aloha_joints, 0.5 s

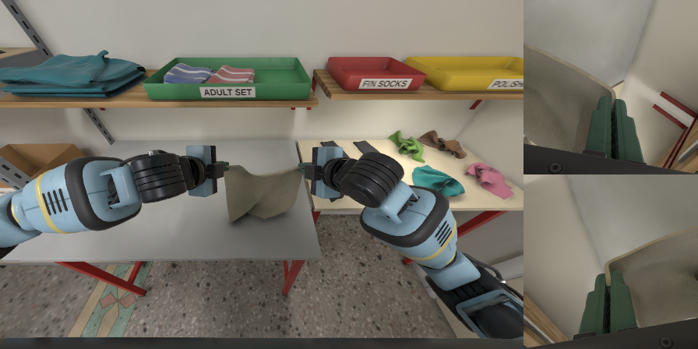R joints 66 29 -37 127 26 -84 -44, 553 -115 963, 75 31 -58, -61 0 -79, 3. L joints 97 44 -74 126 32 -70 -15, 556 106 965, 75 -30 -58, 61 0 79, 3. Torso joints 393. Base. Head 0 46. Camera 200 0 1298, 70 0 -72, 0 -100 0
[1.695, 0.767, -1.292, 2.200, 0.561, -1.225, -0.266, 0.03, 1.150, 0.500, -0.642, 2.215, 0.450, -1.473, -0.773, 0.02, 0.393, 0.000, 0.000, 0.000, 0.002, 0.799]

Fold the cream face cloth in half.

[1.804, 0.726, -1.233, 2.058, 0.746, -1.216, -0.383, 0.02, 1.321, 0.440, -0.613, 2.077, 0.557, -1.545, -0.813, 0.00, 0.393, 0.000, 0.000, 0.000, 0.002, 0.800]
